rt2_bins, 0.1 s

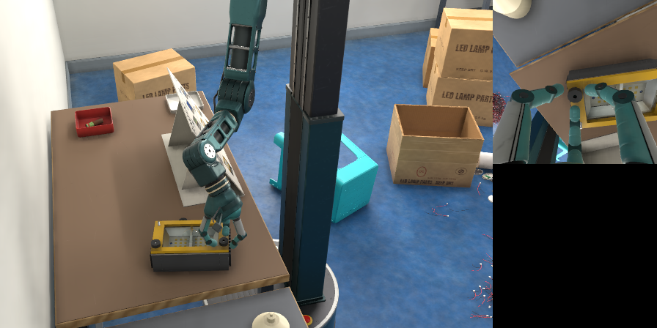R 251 379 98, 0 0 -100, 63 -78 1, 39, tips 0 -29 152, 24 14 152, -23 13 152. Base. Camera 463 1443 1117, -20 -79 -58, -97 25 0

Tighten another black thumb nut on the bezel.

0 128 128 128 128 128 172 185 128 128 128 128 128 128 128 128 128 128 128 128
